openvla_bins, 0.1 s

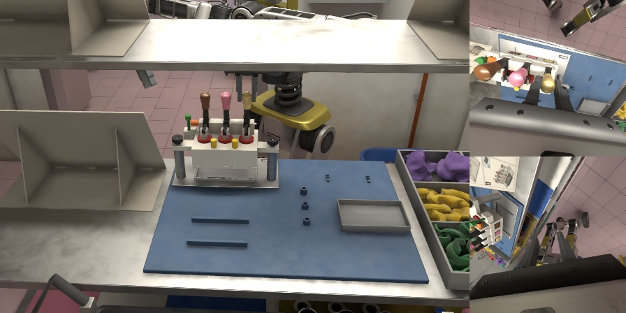R -267 -230 1440, 38 90 22, -56 3 83, 36. L 32 -157 1207, 1 84 54, 100 3 -7, 26. Base. Camera 1637, -2 -84 -54

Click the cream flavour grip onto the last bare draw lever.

128 128 128 128 128 128 83 127 128 129 128 128 128 0 128 128 128
